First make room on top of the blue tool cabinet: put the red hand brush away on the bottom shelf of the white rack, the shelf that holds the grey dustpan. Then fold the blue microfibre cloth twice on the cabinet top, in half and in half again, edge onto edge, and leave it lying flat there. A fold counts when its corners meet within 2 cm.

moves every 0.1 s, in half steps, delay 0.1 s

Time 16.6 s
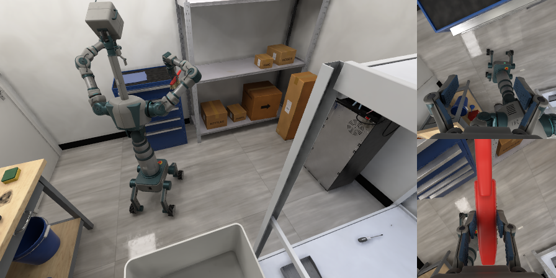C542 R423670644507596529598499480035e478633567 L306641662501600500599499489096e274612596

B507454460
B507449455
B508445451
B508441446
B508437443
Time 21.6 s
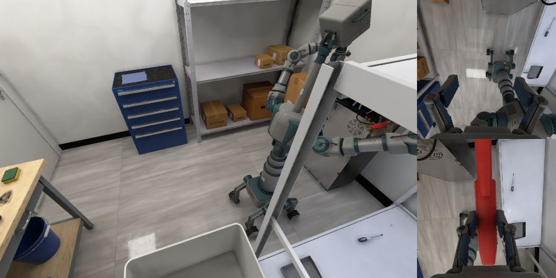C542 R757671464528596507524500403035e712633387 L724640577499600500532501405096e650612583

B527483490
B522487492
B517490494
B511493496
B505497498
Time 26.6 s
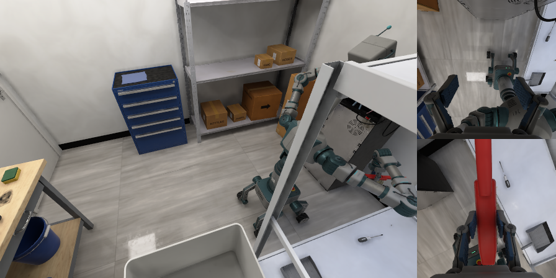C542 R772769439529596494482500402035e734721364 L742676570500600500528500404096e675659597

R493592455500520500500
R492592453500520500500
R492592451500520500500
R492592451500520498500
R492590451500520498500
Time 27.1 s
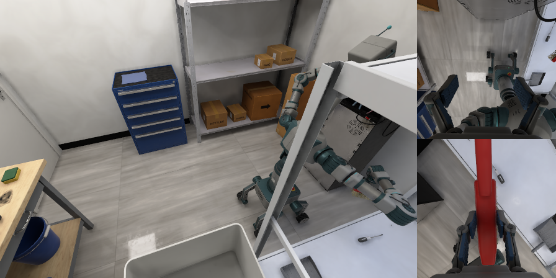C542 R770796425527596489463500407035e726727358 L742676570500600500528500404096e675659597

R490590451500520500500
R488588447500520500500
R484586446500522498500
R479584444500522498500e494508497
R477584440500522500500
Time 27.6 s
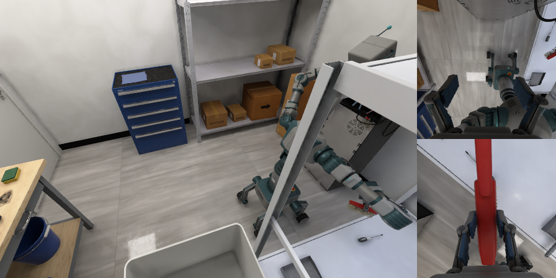C542 R766822411525596484446500416035e721731356 L742676570500600500528500404096e675659597

R477580438500522500500
R471580439500522500500
R473578441500522498500
R471578439500524498500
R464574438500524498500
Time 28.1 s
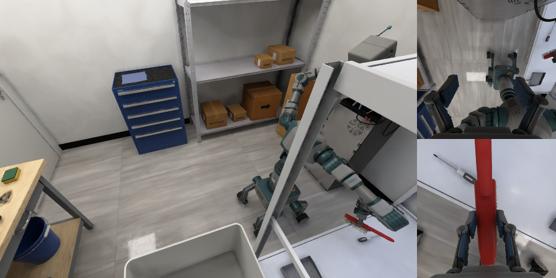C542 R760846394520596479428500430035e720736356 L742676570500600500528500404096e675659597

R458570436500524500500
R448564438500524500500
R442558436500526498500
R440556435500526498500
R440554437500526500500
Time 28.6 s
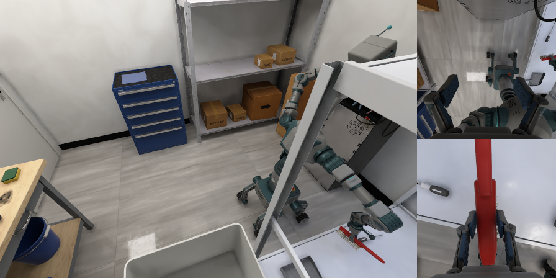C542 R746865376515596475414501449035e717742357 L742676570500600500528500404096e675659597

R445548442498524500500
R454538451498520500500
R466526466500514500500
R478514480500508500500
R489504491
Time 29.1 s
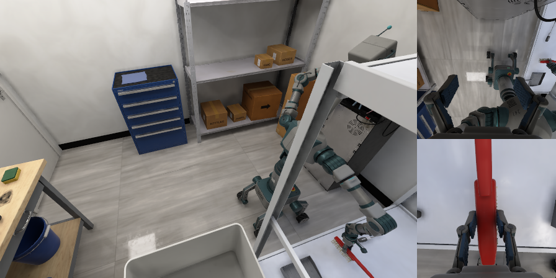C542 R735877364510596473407500464035e715748358 L742676570500600500528500404096e675659597

hold
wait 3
R500494500
R502494498
hold
R500494500
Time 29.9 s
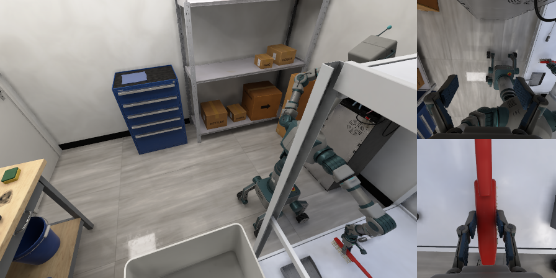C542 R735877363510596473407500464035e715748358 L742676570500600500528501404096e675659597

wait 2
R498508500
R498522500498502498500e512526519
R498540500
R500554500
R496556500
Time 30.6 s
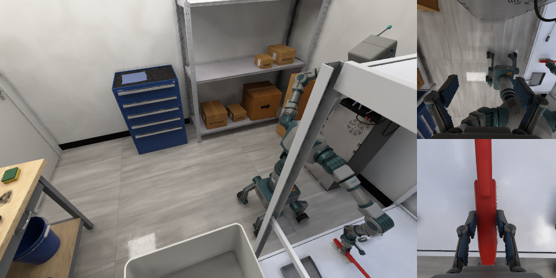C542 R735884363510595472406500465035e717756363 L742676570500600500528500404096e675659597

R498548500
R498536500
R498526500
R500516502
R498516502
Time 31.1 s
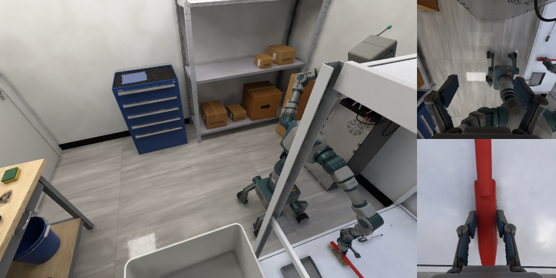C542 R734895363511595472406500465035e717764369 L741676571500600500528500404096e675659597

R498518502
hold
hold
R498516502
R498516500502500502509
R498512500
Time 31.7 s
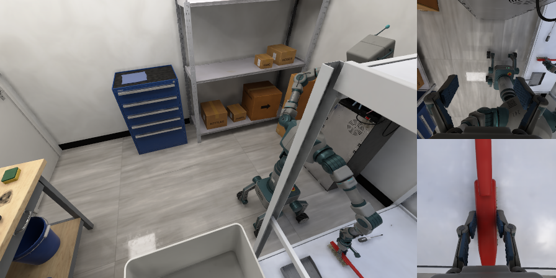C542 R734895363511595471406500465035e717765369 L741676571500600500528500404096e676659597

R500508500502500500525
R500496500
R498486500502500500530
R496478502
R497472506
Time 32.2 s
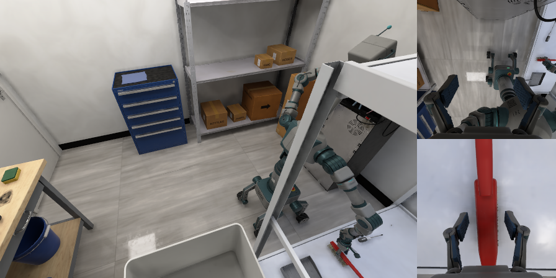C542 R734895363511595472406500465074e716764368 L742676570500600501528501404096e675659597

R495458513
R492440517
R492424519
R494414519
R497412525500496500500
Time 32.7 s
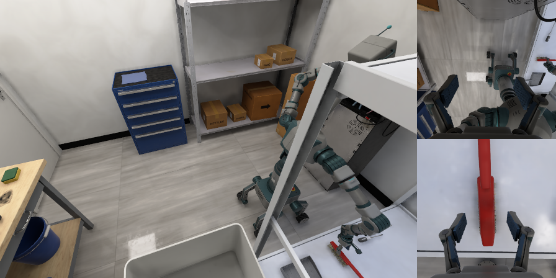C542 R733880367511595472406500465074e715750359 L742676570500600500528501404096e675659597

R504412538500490502500
R511420555500482504500
R517428573502476504500
R522432584502472504500e514480500
R522434588500470504500
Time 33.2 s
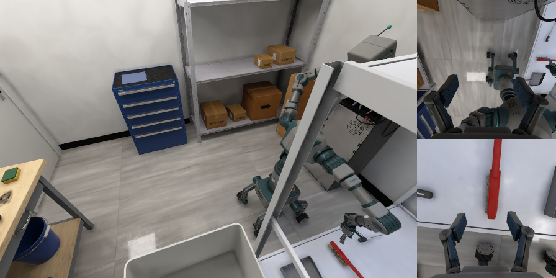C542 R736859381513596475413499452074e715738354 L742676570500600501528501404096e675659597

R522434588500470504500
R522430586502470504488
R522424582502470504500
R520422580500472504477
R519418576500474504500
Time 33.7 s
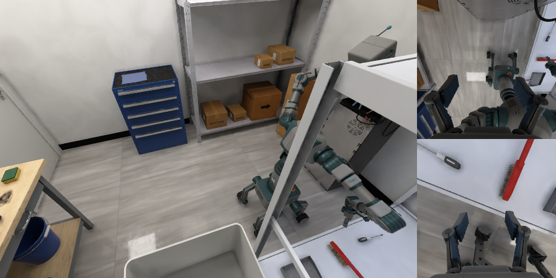C542 R742840404516597480430497429059e718736355 L742676570500600500528501404096e676659597

R517416575502472504485
R517414575502472504500
R517416573500474504489
R518414570500474504500
R518412570500472504500e545494527
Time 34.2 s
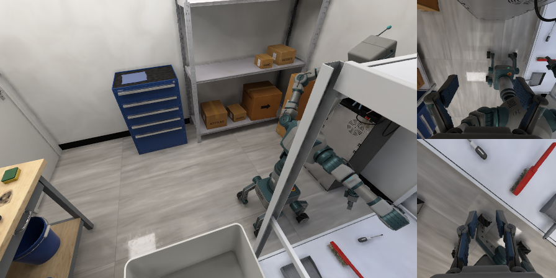C542 R747817424517598486449496414031e724735359 L742676570500600501528501404096e676659597

R516408567500472504500e548488531
R513406563500474504500e548486533
R513404563502474504500
R515404561502474502500
R515404561500474502500
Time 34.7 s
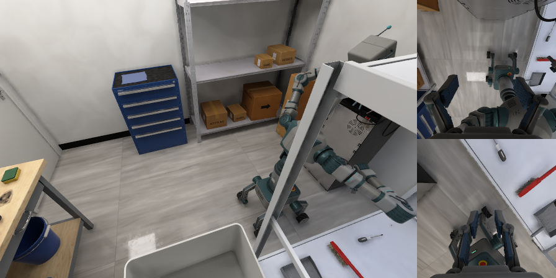C542 R752792441517598492473497404031e736730367 L742676570500600501528501404096e675659597

R513404561500474504500
R513402557500474504500
R512398553502474504500e544460547
R510396549502474504500e538454546
R509394545500474504500
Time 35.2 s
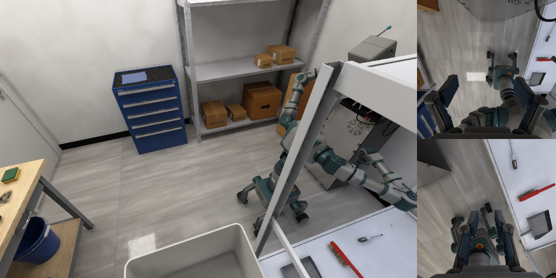C542 R755769455516599497494497400031e746723377 L742676571500600500528501404096e676659597

R509394541500474504500e529446543
R509396541502474504500e521430540
R509398541502474504500e512420537
R506404538502478502500e510434537
R503428528502484502500e505452528
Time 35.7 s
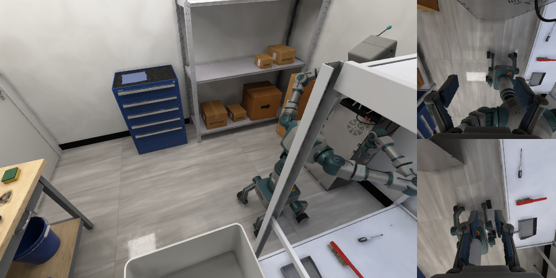C542 R758738467513599502521499402031e753702390 L742676571500600500528500404096e675659597

R504454518500488502500e500462514
R501476508
hold
hold
hold
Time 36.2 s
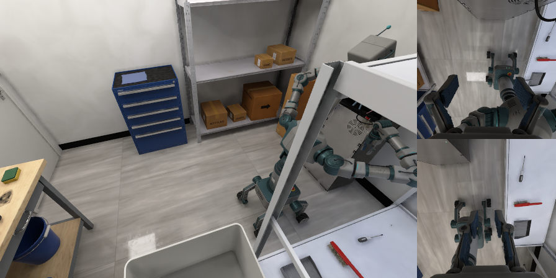C542 R759730471512599503528499404031e753697392 L742676571500600500528500404096e675659597

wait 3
R498498498
hold
hold
R498496498
R498490498 L496490498
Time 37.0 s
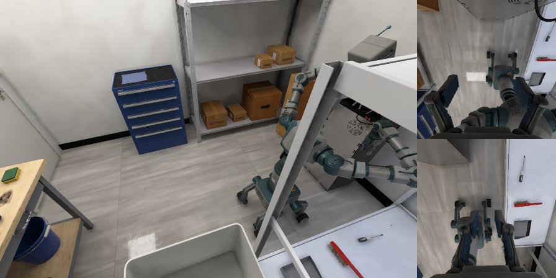C542 R759730470512599503528499404031e753697391 L742676571500600500528500404096e675659597

R498480498e505504505 L494480499e503486494
R496470500502500498500e503500508 L494470497500500498500e499474492
R494464499e499490508 L494462497e499468492
R496458498e497482508 L494458499e503464490
R498450500e497474510 L496450498e505460487
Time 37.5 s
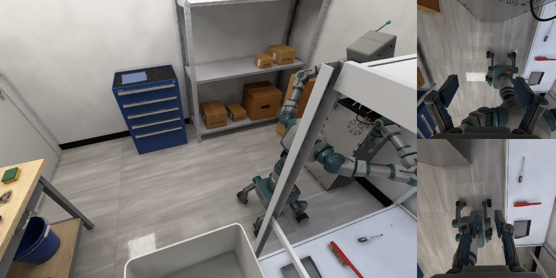C542 R758723470513599504528500404031e753696392 L741669570501600500528500404096e674654595

R498444500e495470511 L498444498e506458483
R498450498500500498500e493468507 L498450498e504458485
R498454498e493468505 L498454500e503460488
R498456500e493466507 L498456500e503460490
R498456500e493464505 L498456498e503460490
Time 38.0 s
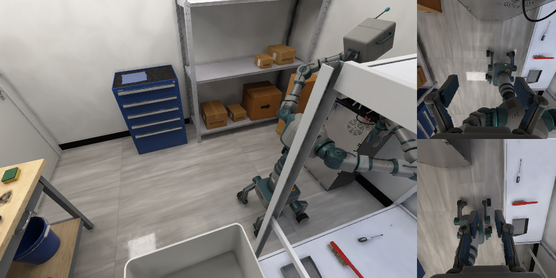C542 R758709470513599504528500404031e750684394 L740654570500600500528500404096e673639592

R498456500e493464505 L498456498502500498500e503460490
R498454498e493466505 L498456500e503460488
R498458498e493468505 L498458500e505462489
R498460500e492466503 L498460500e505462491
R498458500e493464505 L498458500500500500500e505460489
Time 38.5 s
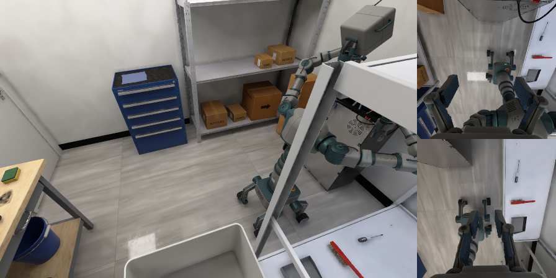C542 R758697470513599503528500404031e748674394 L741643570501600501528500404096e672628589

R498456500500500500500e495464505 L498456500e507460487
R498458500e495466505 L498458498e505462489
R500458500e495466505 L500460498e505462489
R500460500e495466505 L500460500e505462489
R498458500500500500500e495466505 L498460500e505462489
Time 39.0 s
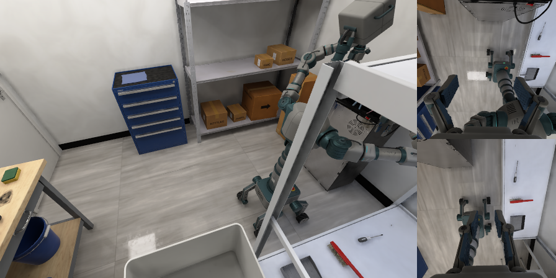C542 R759686470513599503528500404031e746664395 L741632570501600501528500404096e672616587

R496462498e496468504 L498462500e505466491
R498460498500500500500e496468504 L498462500500500500500e507466491
R500462500e496468504 L498462500e507466491
R500460500e497468506 L498460500e507464491
R498460500e496468504 L498460500e507464491
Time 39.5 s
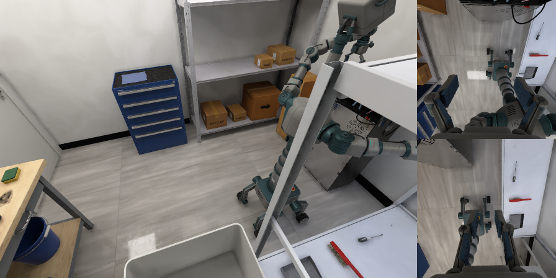C542 R759677470513599503528500404031e745656395 L741623570500600500528500404096e672608585

R496462498e496470504 L498464498e507466493
R498462498e499470506 L498464498500500500500e507466491
R498464500e499472506 L500464500e507466491
R498468500500500502500e499474506 L500468500e507468495
R498476500e498478504 L498476500500500500500e504470502
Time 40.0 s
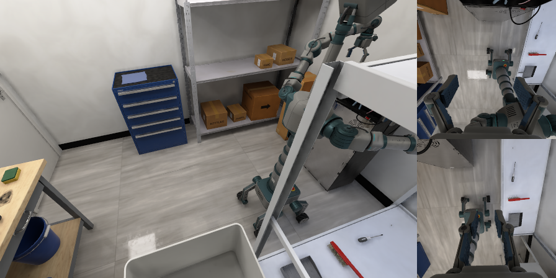C542 R759668470512599503528500404031e744648396 L742614571500600500528500404096e672598584

R498486500e500490504 L498484500e504482500
Re503502508
Re503504506 Le507504495
L498496498
hold
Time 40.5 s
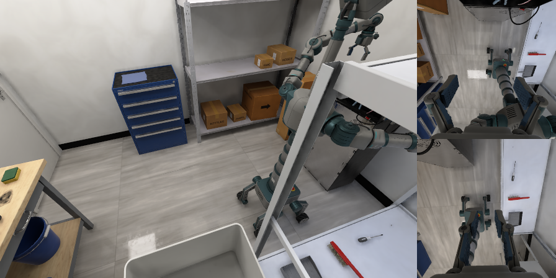C542 R759666471511599503528500404031e743645396 L742611571500600500528500404096e671594584

L494498499
hold
B498503502
B496507505
B494511507
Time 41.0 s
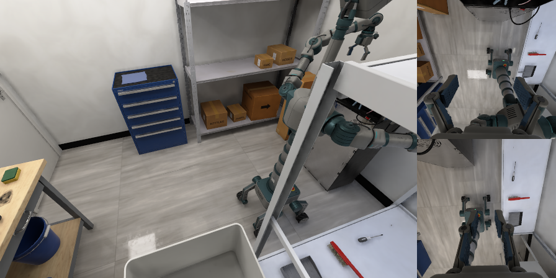C542 R758666471511599504529500404031e743645398 L741611571500600501529501404096e669594586

B491515510
B489519513
R495494507 B487523516
B484527519
B481530521
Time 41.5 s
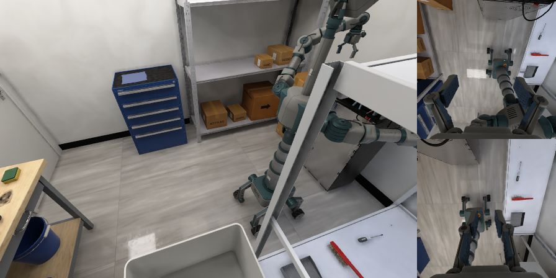C542 R749666487511599504534500406031e738645413 L726611586500600501534501406096e654594596

B480533524
B478537527
B475540528
B473543530
B471546533
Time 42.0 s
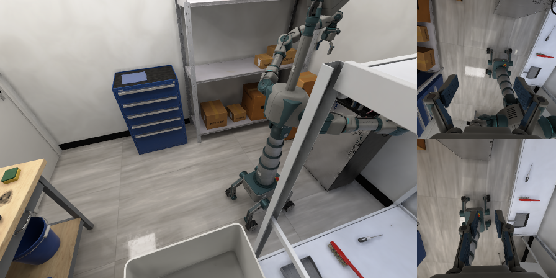C542 R731666511511599505542500409031e728645433 L699611607500600500543501410096e630594609

B470549535
B468552537
B466554538
B465556539
B464557541
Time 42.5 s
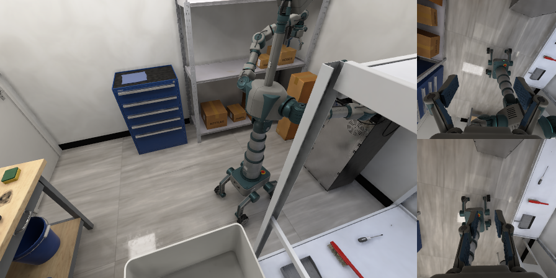C542 R696666548510599507556500417031e704645473 L650611638500600500556500417096e578594631

B463558542
B462560543
B462561544
B461562544
B461562544
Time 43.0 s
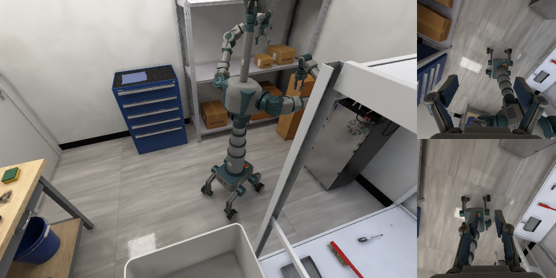C542 R653666581509599508569500427031e673645508 L592611662500600500569500428096e523594643

B460563545
B460563545
B461563545
B461562544
B461561543
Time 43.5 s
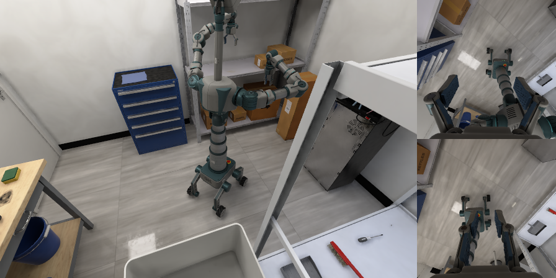C542 R603665608507599509580500440031e635645539 L529611677500600500580500441096e465594646

B462560543
B463558542
B464557541
B465555540
B467553538
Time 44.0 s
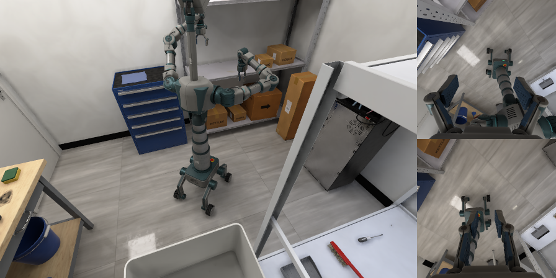C542 R553665624506599510589500454031e596645561 L469611681500600500589500454096e411594639

B468551536
B470549535
B472546533
B473544531
B475540528
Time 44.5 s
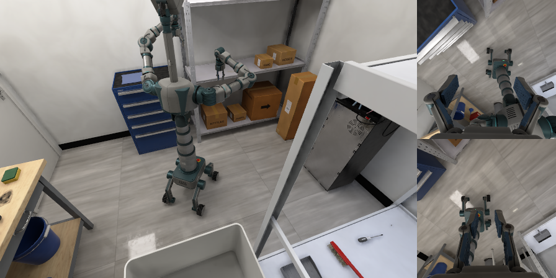C542 R511665631504599511594500466031e562645575 L420611677500600500594500466096e368594628

B477537526
B480533524
B482530521
B484526519
B486523516
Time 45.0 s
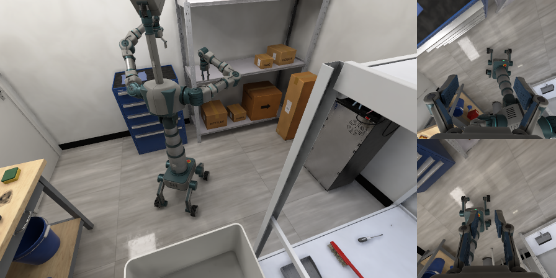C542 R482665633503599511597500474031e538645581 L388611670500600500597500475096e340594617

B489519513
B492515510
B494511508
R504500500500500500500 B496507505
R504498498
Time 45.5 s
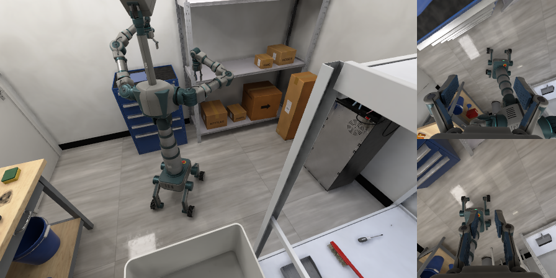C542 R470665633503599512597499477031e528645583 L374611667500600500598500478096e329594612

B503504505
B510512513
B517521522
R487498506 B523530530
B528538538
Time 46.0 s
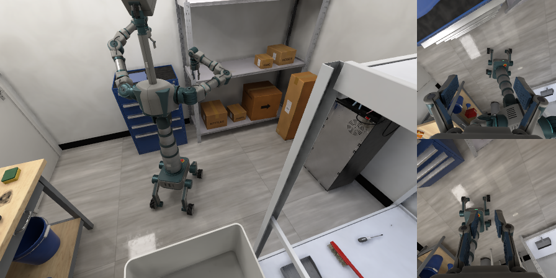C542 R460666644501599512599501484031e517645600 L363611672498600501599502484096e317594615

B532544544
B536548549
B538550553
B539551555
B539552554
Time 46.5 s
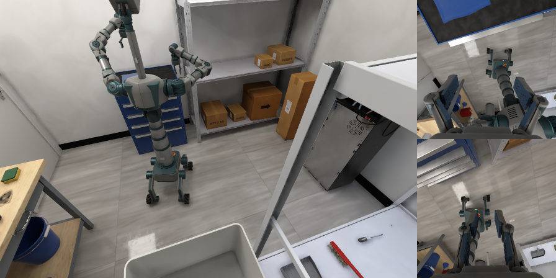C542 R411666677500599512600499503031e479645644 L310612686500600500600500503096e279594620

B537551553
B535548550
B532543545
B528537539
B523530532
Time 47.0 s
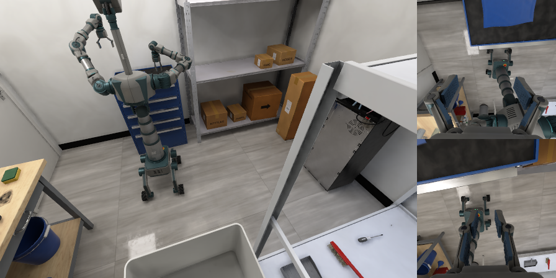C542 R363666698498599512598499521031e437645677 L262612689500600500598500521096e244594619

B517522523
B511513515
hold
hold
hold
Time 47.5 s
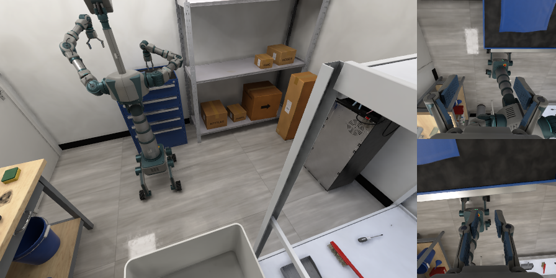C542 R351665702498599512597499525031e426645685 L250611688500600500597500526096e236594618

hold
hold
hold
hold
hold
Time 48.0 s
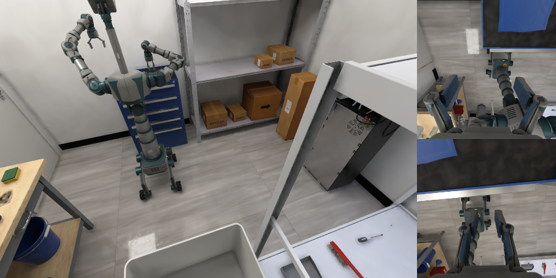C542 R351666703497599512597500525031e425645685 L251611688500600500597500526096e235594618

hold
hold
B501500500
B510502502
B525506505
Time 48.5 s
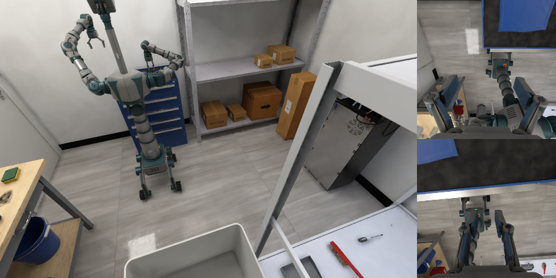C542 R351665703497599512597500526031e424645687 L251611688499600500597501526096e234594619

R495500505 B538509507
B546511509
B549511510
B545510509
B534507506
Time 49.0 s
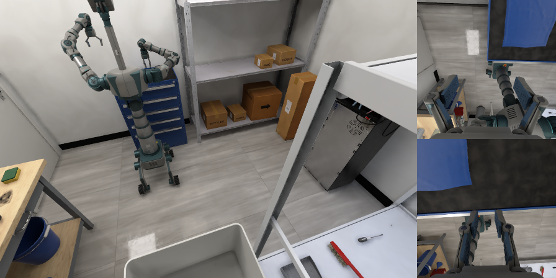C542 R334666726497599511596499529031e408645711 L234612709500600500596500529096e222594637

B518503503
hold
hold
hold
hold
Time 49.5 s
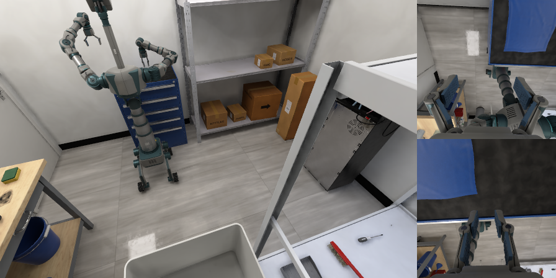C542 R332665729497599512596499529031e407645715 L232611710500600500595500530096e219594640

hold
hold
hold
hold
hold
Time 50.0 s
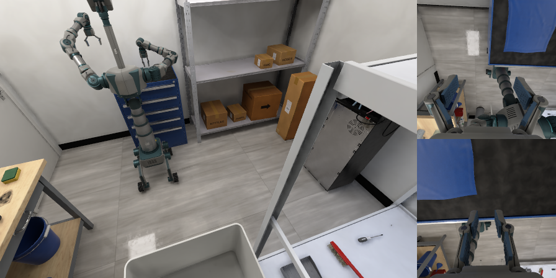C542 R332665729497599512596500529031e406645715 L232611711500600500595500530096e219594640

R500498500 L500500500
R497502506 L503508506
R492504515502500500500e496490502 L504520514502500502492
R483510528504498502500e498476498 L505540528506500501500
R477514541504498504500e492470499 L507556539508498501485
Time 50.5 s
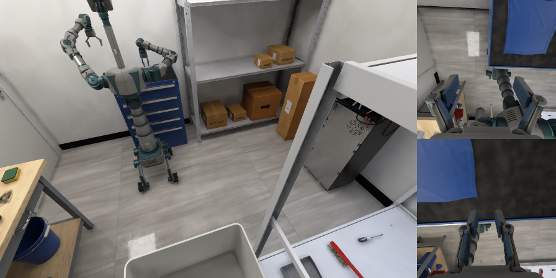C542 R330667733497599513595499530031e406642715 L233617715499600502595500530088e219596642

R470520554506498503500e482474502 L510572551510498503500
R465522563508498503500e471488507 L511580559511498505490
R463526565508498503500e465502510 L511588563511498505500
R463526565508498503500 L511586563512500503491
R463526565508498503500 L511588563512500503500
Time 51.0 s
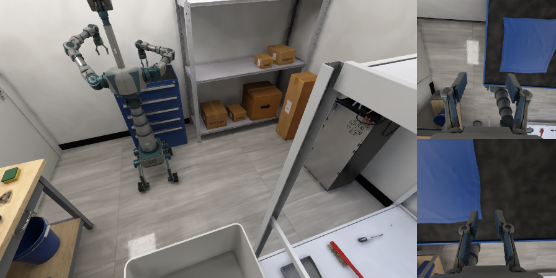C542 R321674750495598518595499531031e398640717 L236640731496599511595501531064e217604649

R463524565509498505500 L511584563513498505491
R463524565511500505500 L513586561513498505500
R465524564510500503500 L513586561514498502491e513540539
R463524565508498503500 L511586563514500502500e519540542
R463524565509498505500 L509584563513500505491
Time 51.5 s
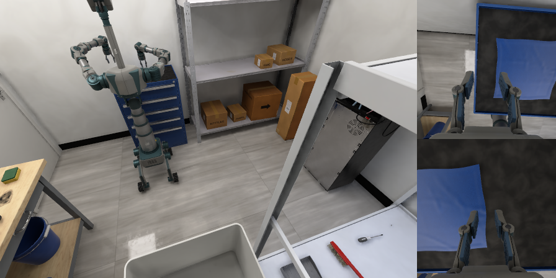C542 R312681767492597524595500532031e389642719 L238662747493598520595500533047e219612658

R463526565511498505500 L511586563513498505500
R465526563510498503500 L513584561513498505493
R466520556508498503500 L510574553513498505500
R471516548508498503500 L507562545512500503500
R479512531 L506544532508500501500
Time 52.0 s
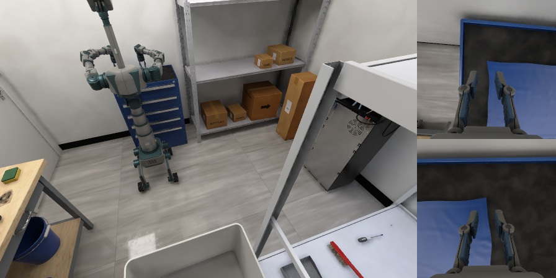C542 R301689786489595530594500534031e370646719 L241686765489595530594500534032e227627671

R488506518504500502500 L506526519506500501500
R495500507504500502500 L503508508
L502500500502500502497
hold
hold
